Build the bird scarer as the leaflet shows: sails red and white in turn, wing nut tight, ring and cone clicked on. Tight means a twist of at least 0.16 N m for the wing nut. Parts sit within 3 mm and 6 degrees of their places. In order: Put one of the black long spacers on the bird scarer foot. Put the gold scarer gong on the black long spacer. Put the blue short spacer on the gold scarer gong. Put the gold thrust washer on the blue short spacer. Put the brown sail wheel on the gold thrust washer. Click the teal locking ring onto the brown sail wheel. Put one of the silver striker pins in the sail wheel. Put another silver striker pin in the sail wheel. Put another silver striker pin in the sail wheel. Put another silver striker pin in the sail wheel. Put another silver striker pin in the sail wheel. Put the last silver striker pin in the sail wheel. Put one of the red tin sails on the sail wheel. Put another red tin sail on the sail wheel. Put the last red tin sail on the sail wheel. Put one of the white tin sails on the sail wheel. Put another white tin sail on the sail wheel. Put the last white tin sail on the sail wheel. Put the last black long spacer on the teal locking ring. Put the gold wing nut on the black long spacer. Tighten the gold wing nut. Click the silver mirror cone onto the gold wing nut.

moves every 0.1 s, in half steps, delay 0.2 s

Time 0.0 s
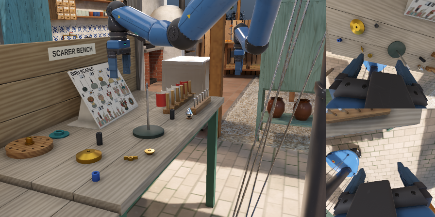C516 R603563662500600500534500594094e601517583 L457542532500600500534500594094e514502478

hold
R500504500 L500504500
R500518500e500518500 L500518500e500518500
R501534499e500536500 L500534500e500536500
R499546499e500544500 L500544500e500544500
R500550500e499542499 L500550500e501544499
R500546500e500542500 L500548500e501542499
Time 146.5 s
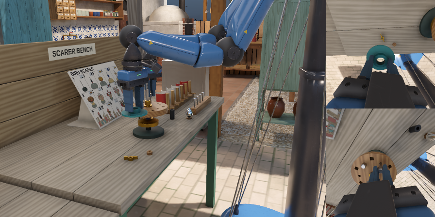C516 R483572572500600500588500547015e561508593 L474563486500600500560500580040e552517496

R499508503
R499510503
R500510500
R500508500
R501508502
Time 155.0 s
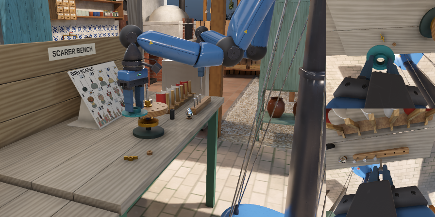C516 R548564656500600500533499594015e609527610 L474563487500600500560500580040e552517496

R449500416498482501500
R451498419498482501500
R453494421498482501500
R450494418498482501500
R447496413500482500500
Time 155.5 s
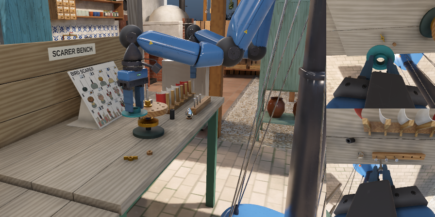C516 R535563633500600500516500599015e607526609 L474563486500600500560500580040e552517496

R445494414500482500500
R448490414498482501500
R451490415498480501500
R451492415497480499500
R449490416497482499500
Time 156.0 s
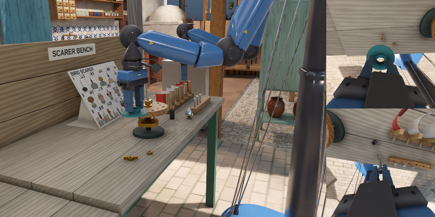C516 R521561610500600501498499600015e597525607 L474563486500600500560500580040e552517496

R445488417498484501500
R446484418498484501500
R450480420500484500500
R451478422500482500500
R451480422498482501500
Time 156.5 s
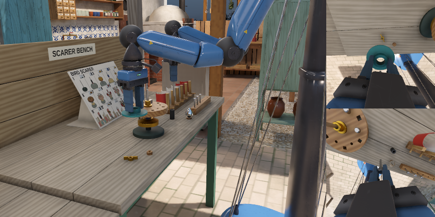C516 R507557586500600500482500598015e582521601 L474563486500600500560500580040e552517496

R448478422498482501500
R449480423498484501500
R465500442498488501500
R482522466500492500500
R495526486
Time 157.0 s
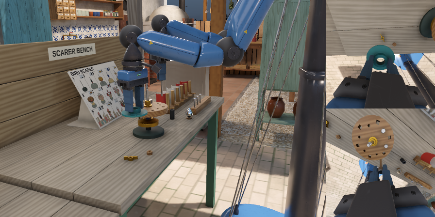C516 R494554566501600500467500594015e568513591 L473563486500600500560500580040e552517496

R501518497
R503512501
R500508500
hold
R500500500
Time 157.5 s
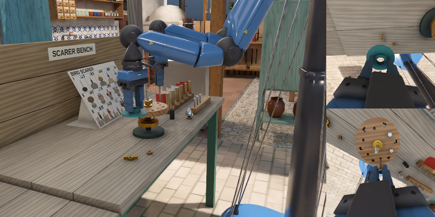C516 R493559564500600500466500594015e567512590 L474563487500600500560500580040e552517496

hold
hold
hold
R503502501
R503506501
R502510499
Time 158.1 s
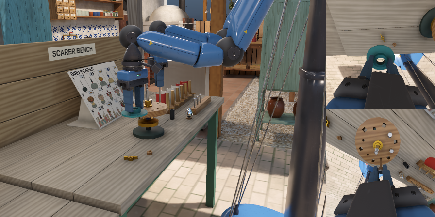C516 R493559564500600500466500594015e568513590 L474563486500600500560500580040e552517496

R502510499
R503510501
R501510502
R501512502
R501512502
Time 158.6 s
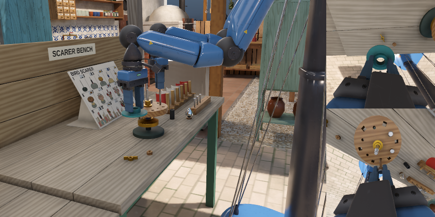C516 R494562564500600500466500594015e568513590 L474563486500600500560500580040e552517496

R501512502500500500500
R500510500
R502510499
R502510499
R503510501
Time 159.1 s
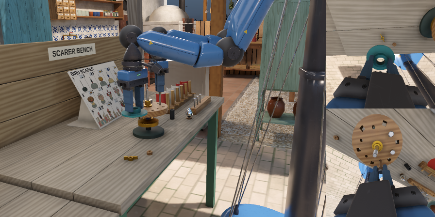C516 R494565564500600500466500594015e569513591 L474563486500600500560500580040e552517496

R501510502
R501510502
R503510501
R502508499
R502508499
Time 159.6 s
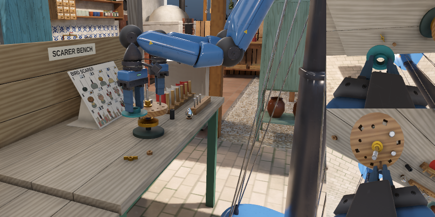C516 R494568564500600500466500594015e569514591 L474563486500600500560500580040e552517496

R500508500
R501510502
R501508502
R502508499
R502510499
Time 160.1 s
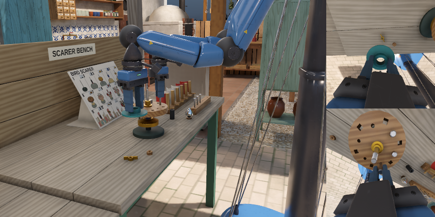C516 R494571564500600500466500594015e569514591 L474563486500600500560500580040e552517496

R502510499
R501510502
R501510502
R500510500
R502510499
